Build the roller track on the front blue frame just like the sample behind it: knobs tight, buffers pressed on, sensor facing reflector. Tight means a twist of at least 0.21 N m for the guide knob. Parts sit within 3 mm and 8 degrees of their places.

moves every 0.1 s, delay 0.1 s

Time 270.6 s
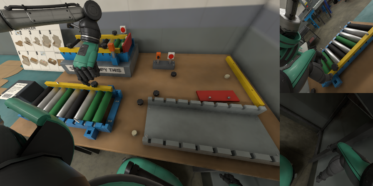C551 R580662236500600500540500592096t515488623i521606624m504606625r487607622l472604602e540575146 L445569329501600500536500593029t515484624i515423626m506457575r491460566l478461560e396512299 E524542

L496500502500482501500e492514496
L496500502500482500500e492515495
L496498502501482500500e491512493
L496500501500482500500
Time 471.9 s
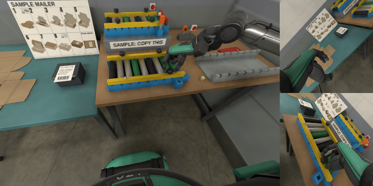C554 R535575336499600499429500571004t500533625i532561625m507544569r490542562l478541556e620535269 L353546257500600501498501400046t515484624i524422626m507423625r490460566l478461559e385553183 E490545

hold
Rt509505499i494493497
Rt510506498i493493497
Rt512506498i492493497
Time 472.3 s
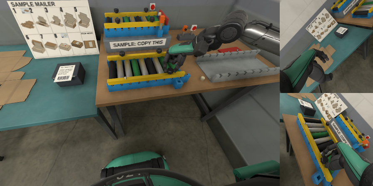C554 R535575336499600499429500571005t502533625i529562626m507544569r490542562l478541556e620535269 L353546257500600501498501400046t515484624i524422626m507423625r490460566l478461559e385553183 E490545

Rt512507498i492493497
Rt512508497i492492497
Rt511510497i493490497
Rt509511497
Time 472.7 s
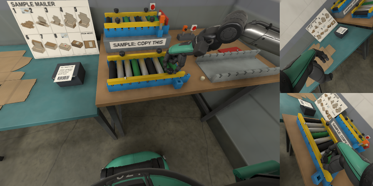C554 R535575336499600499429500571012t510528625i520566626m507544569r490542562l478541556e620535269 L353546257500600501498501400046t515484624i524422626m507423625r490460566l478461559e385553183 E490545

Rt504500500i497499500
Rt502498500i499502500
Rt502496500i500504500
Rt498497499i503503499
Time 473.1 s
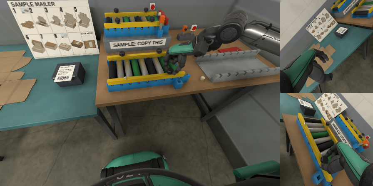C554 R535575336499600499429500571015t517526625i514568626m507544569r490542562l478541556e620535269 L353546257500600501498501400046t515484624i524422626m507423625r490460566l478461559e385553183 E490545

Rt490499500i509500500
Rt484504500i515496500
Rt484508500i515492500
Rt491509499i509492499
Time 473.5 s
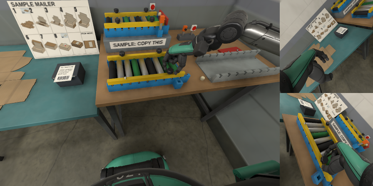C554 R535575336499600499429500571018t508524625i524570626m507544569r490542562l478541556e620535269 L353546257500600501498501400046t515484624i524422626m507423625r490460566l478461559e385553183 E490545

Rt499510500i500491499
R500500500t506510499i494490498
Rt508510499i494490498
Rt509506499i495492498
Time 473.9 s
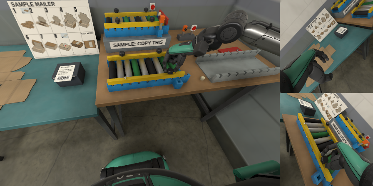C554 R535575336499600499429500571003t500534625i531561625m507544569r490542562l478541556e620535269 L353546257500600501498501400046t515484624i524422626m507423625r490460566l478461559e385553183 E490545

Rt510505500i495493498
Rt510505499i493494497
Rt511505498i492494497
Rt512506498i492493497
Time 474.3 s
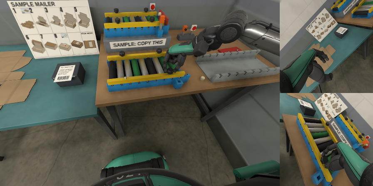C554 R535575336499600499429500571006t503532625i528562626m507544569r490542562l478541556e620535269 L353546257500600501498501400046t515484624i524422626m507423625r490460566l478461559e385553183 E490545

Rt512507497i493492497
Rt512509497i494491497
Rt510510497i495490497
Rt508511498
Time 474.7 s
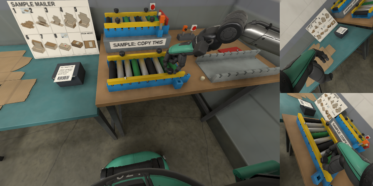C554 R535575336499600499429500571013t511528624i519566626m507544569r490542562l478541556e620535269 L353546257500600501498501400046t515484624i524422626m507423625r490460566l478461559e385553183 E490545

Rt504499500i498501500
Rt502496500i499504500
Rt499496500i500504500
Rt493498500i506502500
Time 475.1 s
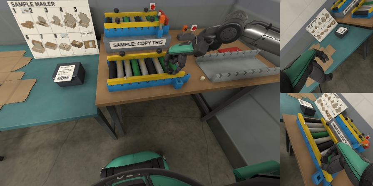C554 R535575336499600499429500571016t517526625i515569626m507544569r490542562l478541556e620535269 L353546257500600501498501400046t515484624i524422626m507423625r490460566l478461559e385553183 E490545

Rt486502500i513498500
Rt483507500i516493500
Rt488509500i512492500
Rt496509499i504492499
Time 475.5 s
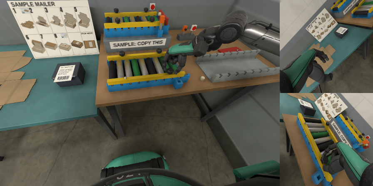C554 R535575336499600499429500571015t504526625i527568626m507544569r490542562l478541556e620535269 L353546257500600501498501400046t515484624i524422626m507423625r490460566l478461559e385553183 E490545

Rt505510499i497490498
Rt508510499i494489498
Rt509506500i494492498
hold
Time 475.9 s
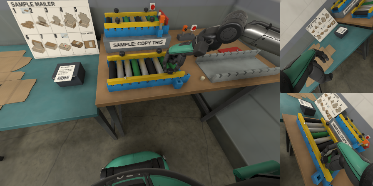C554 R535575336499600499429500571003t501534624i531560625m507544569r490542562l478541556e620535269 L353546257500600501498501400046t515484624i524422626m507423625r490460566l478461559e385553183 E490545

Rt510505499i494493497
Rt510505498i493494497
Rt512506498i492494497
Rt512507498i492493497
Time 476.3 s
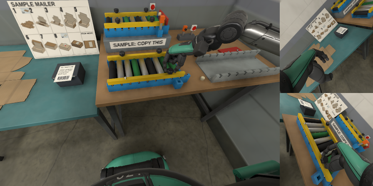C554 R535575336499600499429500571007t504531624i527563626m507544569r490542562l478541556e620535269 L353546257500600501498501400046t515484624i524422626m507423625r490460566l478461559e385553183 E490545

Rt512508498i493492497
Rt511510497i494490497
Rt509511497
Rt505500500i497500500
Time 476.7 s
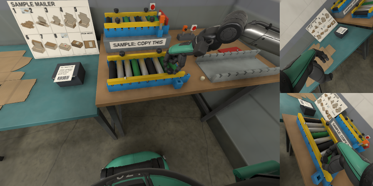C554 R535575336499600499429500571013t513528625i517567626m507544569r490542562l478541556e620535269 L353546257500600501498501400046t515484624i524422626m507423625r490460566l478461559e385553183 E490545

Rt503497500i499503500
Rt501496500i499504500
Rt497497499i504502499
Rt489500500i511499500
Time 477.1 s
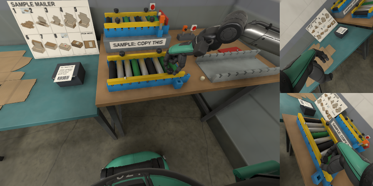C554 R535575336499600499429500571017t517525625i515570626m507544569r490542562l478541556e620535269 L353546257500600501498501400046t515484624i524422626m507423625r490460566l478461559e385553183 E490545

Rt483505500i515495500
R500500500t484508500i514492500
Rt493509499i507492499
Rt502510499i499491499
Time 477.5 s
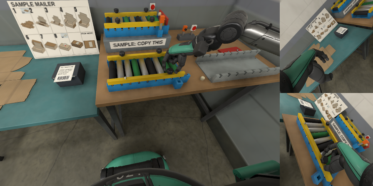C554 R535575336499600499429500571013t501527625i530566626m507544569r490542562l478541556e620535269 L353546257500600501498501400046t515484624i524422626m507423625r490460566l478461559e385553183 E490545

Rt507511499i494490498
Rt509507500
Rt509506500i495492498
Rt510506500i495493498
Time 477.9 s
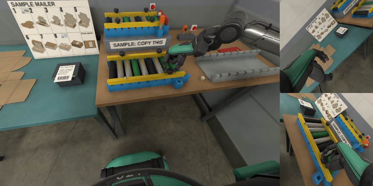C554 R535575336499600499429500571004t500534624i530561625m507544569r490542562l478541556e620535269 L353546257500600501498501400046t515484624i524422626m507423625r490460566l478461559e385553183 E490545

Rt510506499i493493498
Rt511506498i492493497
Rt512507498i492493497
Rt512508497i492492496
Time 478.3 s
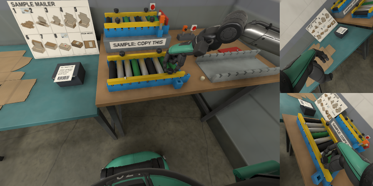C554 R535575336499600499429500571009t505531625i526564626m507544569r490542562l478541556e620535269 L353546257500600501498501400046t515484624i524422626m507423625r490460566l478461559e385553183 E490545

Rt511509497i493491497
Rt510510497
Rt505500500i497499500
Rt503498500i499502500
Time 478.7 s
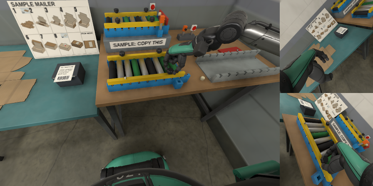C554 R535575336499600499429500571013t515528625i516567626m507544569r490542562l478541556e620535269 L353546257500600501498501400046t515484624i524422626m507423625r490460566l478461559e385553183 E490545

Rt502496500i499504500
Rt499497500i501503500
Rt492499500i508501500
Rt485503500i514496500
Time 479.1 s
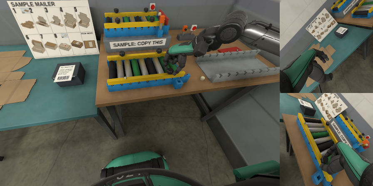C554 R535575336499600499429500571018t517524625i515571626m507544569r490542562l478541556e620535269 L353546257500600501498501400046t515484624i524422626m507423625r490460566l478461559e385553183 E490545

Rt483507500i516493500
Rt489509499i510492499
Rt498509499i502491499
Rt505510499i495490498
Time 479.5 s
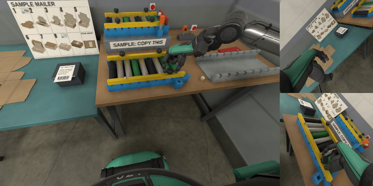C554 R535575336499600499429500571010t499529625i532564626m507544569r490542562l478541556e620535269 L353546257500600501498501400046t515484624i524422626m507423625r490460566l478461559e385553183 E490545

Rt508510499i493490498
Rt509506500i495492498
Ri495493498
Rt510505499i494493497
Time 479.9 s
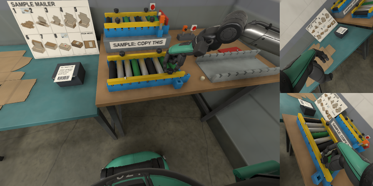C554 R535575336499600499429500571004t501534624i530561626m507544569r490542562l478541556e620535269 L353546257500600501498501400046t515484624i524422626m507423625r490460566l478461559e385553183 E490545

Rt511505498i493494497
Rt512506498i492494497
Rt512507498i492493497
Rt512508498i493492497
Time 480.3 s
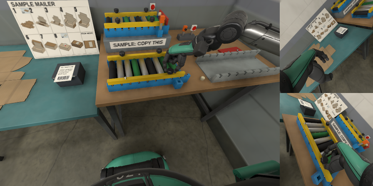C554 R535575336499600499429500571009t506530624i524564626m507544569r490542562l478541556e620535269 L353546257500600501498501400046t515484624i524422626m507423625r490460566l478461559e385553183 E490545

Rt511510497i495490497
Rt509511497
Rt504499500i498501500
Rt502496500i499504500
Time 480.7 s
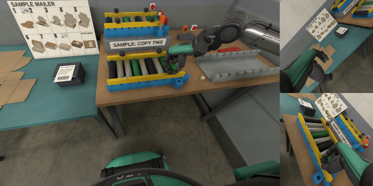C554 R535575336499600499429500571013t516528625i516567625m507544569r490542562l478541556e620535269 L353546257500600501498501400046t515484624i524422626m507423625r490460566l478461559e385553183 E490545

Rt500496500
Rt495498500i505502500
Rt487501500i511499500
Rt483506500i516494500
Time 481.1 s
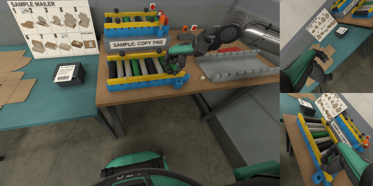C554 R535575336499600499429500571019t516524625i516570626m507544569r490542562l478541556e620535269 L353546257500600501498501400046t515484624i524422626m507423625r490460566l478461559e385553183 E490545

Rt485508500i513492500
Rt494509499i505492499
Rt503510499i497491499
Rt509511499i494490498
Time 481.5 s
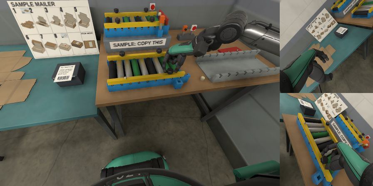C554 R535575336499600499429500571008t498531625i532563626m507544569r490542562l478541556e620535269 L353546257500600501498501400046t515484624i524422626m507423625r490460566l478461559e385553183 E490545

Rt509506500
Rt509506500i495493498
Rt509505499i494493497
Rt510505498i493493497
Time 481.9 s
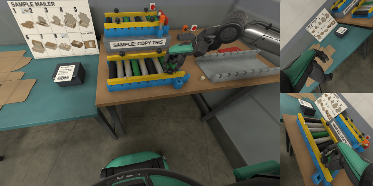C554 R535575336499600499429500571004t501534625i530561626m507544569r490542562l478541556e620535269 L353546257500600501498501400046t515484624i524422626m507423625r490460566l478461559e385553183 E490545

Rt512506498i493493497
Rt512507498i492493497
Rt513508498i493492497
Rt512509497i494491497
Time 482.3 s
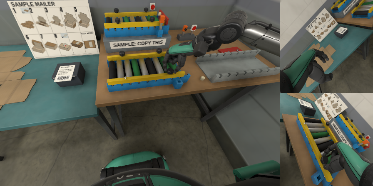C554 R535575336499600499429500571011t507529625i523565626m507544569r490542562l478541556e620535269 L353546257500600501498501400046t515484624i524422626m507423625r490460566l478461559e385553183 E490545

Ri496490497
Rt505500500i497499500
Rt503498500i498502500
Rt503496500i499504500
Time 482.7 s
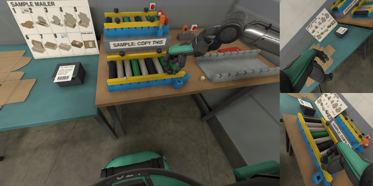C554 R535575336499600499429500571014t515527625i515567626m507544569r490542562l478541556e620535269 L353546257500600501498501400046t515484624i524422626m507423625r490460566l478461559e385553183 E490545

Rt498497499i502503499
R500500500t490500500i509500500
Rt484504500i515496500
Rt484508500i515492500
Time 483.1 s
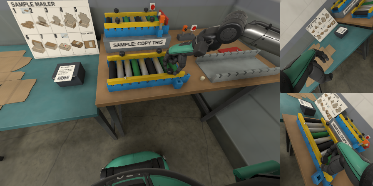C554 R535575336499600499429500571019t513523624i518571625m507544569r490542562l478541556e620535269 L353546257500600501498501400046t515484624i524422626m507423625r490460566l478461559e385553183 E490545

Rt491509500i509492500
Rt500510500i501491499
Rt507511499i495490498
Rt508510499i493490498
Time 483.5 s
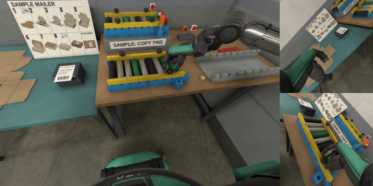C554 R535575336499600499429500571005t499533625i532561626m507544569r490542562l478541556e620535269 L353546257500600501498501400046t515484624i524422626m507423625r490460566l478461559e385553183 E490545

Rt509506500i494492498
Rt509505499i494493497
Rt511505499i494493497
Rt511505498i493493497
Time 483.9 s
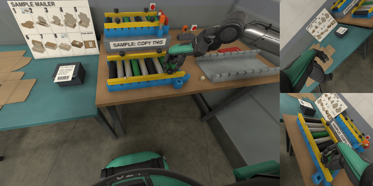C554 R535575336499600499429500571005t501533625i529562626m507544569r490542562l478541556e620535269 L353546257500600501498501400046t515484624i524422626m507423625r490460566l478461559e385553183 E490545

Rt512506498i492493497
Rt512508498i492492497
Rt511509497i493491497
Rt510510497
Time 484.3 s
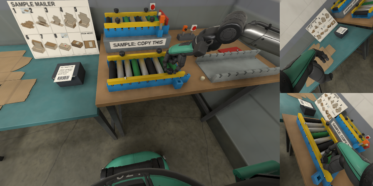C554 R535575336499600499429500571012t510528625i521566626m507544569r490542562l478541556e620535269 L353546257500600501498501400046t515484624i524422626m507423625r490460566l478461559e385553183 E490545

hold
Rt503499500i498501500
Rt502496500i499504500
Rt500496500
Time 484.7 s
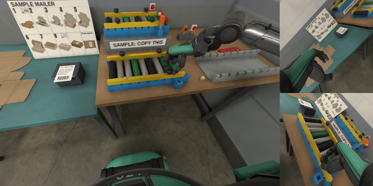C554 R535575336499600499429500571014t517527625i515567626m507544569r490542562l478541556e620535269 L353546257500600501498501400046t515484624i524422626m507423625r490460566l478461559e385553183 E490545

Rt493498500i506502500
Rt486502500i513498500
Rt483507500i516494500
Rt488509499i512492499
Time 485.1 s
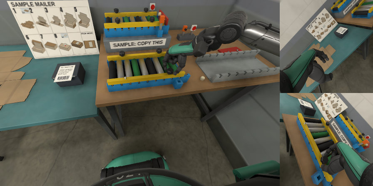C554 R535575336499600499429500571018t510524625i521570626m507544569r490542562l478541556e620535269 L353546257500600501498501400046t515484624i524422626m507423625r490460566l478461559e385553183 E490545

Rt496509499i504492499
Rt504510499i497490498
Rt508510499i494489498
Rt509506500i494492498
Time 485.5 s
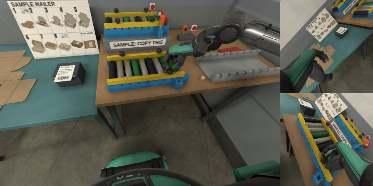C554 R535575336499600499429500571004t500534624i532561625m507544569r490542562l478541556e620535269 L353546257500600501498501400046t515484624i524422626m507423625r490460566l478461559e385553183 E490545

Ri494493498
Rt510505499i494494497
Rt510506498i493494497
Rt512506498i493494497
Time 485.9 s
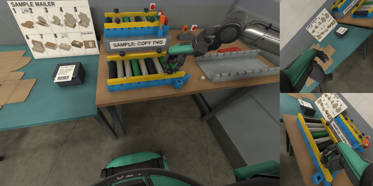C554 R535575336499600499429500571006t502532625i529562626m507544569r490542562l478541556e620535269 L353546257500600501498501400046t515484624i524422626m507423625r490460566l478461559e385553183 E490545

Rt512507498i492493497
Rt512508498i493492498
Rt511510497i494490497
Rt509511497i496490498
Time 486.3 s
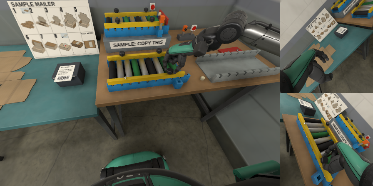C554 R535575336499600499429500571012t511528625i520566626m507544569r490542562l478541556e620535269 L353546257500600501498501400046t515484624i524422626m507423625r490460566l478461559e385553183 E490545

Rt504500500i497500500
Rt502497500i499503500
Rt501496500i500504500
Rt496497499i503503499
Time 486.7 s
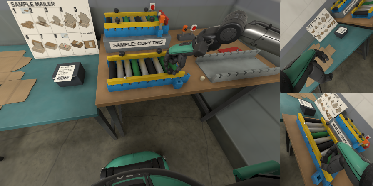C554 R535575336499600499429500571015t517526625i515568626m507544569r490542562l478541556e620535269 L353546257500600501498501400046t515484624i524422626m507423625r490460566l478461559e385553183 E490545

R500500500t488500500i510500500
Rt483505500i515495500
Rt485508500i515492500
Rt493509499i507491499
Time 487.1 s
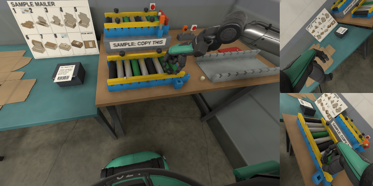C554 R535575336499600499429500571017t506525625i525569626m507544569r490542562l478541556e620535269 L353546257500600501498501400046t515484624i524422626m507423625r490460566l478461559e385553183 E490545

Rt501510500i499491499
Rt507511499i494490498
Rt509507500
Rt509506499i495493498
